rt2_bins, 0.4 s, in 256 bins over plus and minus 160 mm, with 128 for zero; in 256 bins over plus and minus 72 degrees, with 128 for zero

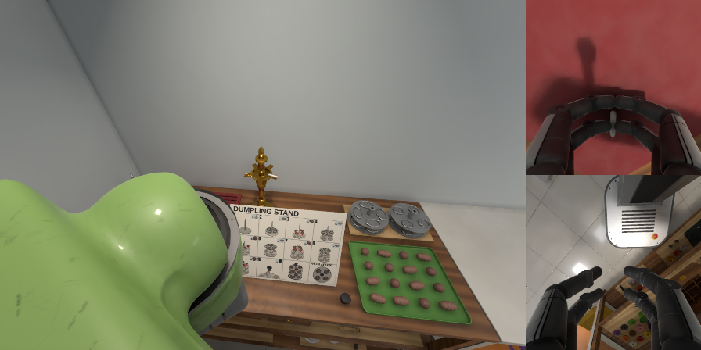R 191 -176 808, 0 0 -100, 0 100 0, 29, tips 18 -23 147, 18 23 146, -18 23 146, -18 -23 147. L 177 699 825, 0 0 -100, 2 -100 0, 0, tips 18 7 130, 18 -5 130, -18 -9 130, -18 9 130. Base. Head 50 42. Camera 84 66 1654, 48 57 -67, 77 -64 0

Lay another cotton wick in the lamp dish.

0 128 128 128 128 128 128 196 128 128 128 128 128 128 128 128 128 128 128 128 154 127 169 128 126 144 254 128 128 128 128 128 128 128 128 128 128 128 128 128 128 128 128 128
